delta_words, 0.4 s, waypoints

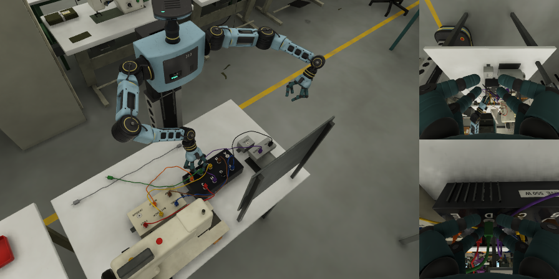R 14 1220 626, 31 86 -41, 80 0 61, 20, tips 19 -19 109, 19 18 108, -19 12 129, -19 -14 130. L 519 1052 1008, -39 87 -31, 61 -1 -79, 24, tips 19 20 109, 19 -20 109, -19 -21 131, -19 21 131. Base. Camera 1306, 5 83 56, 100 -6 0

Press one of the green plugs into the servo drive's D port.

R down 6 tipaway 0 open 1t500500500i500500501m500485493r500516493 L right 1 near 1 tipaway 0 open 1t500499500i500500500m500500499r500500500 B500500500
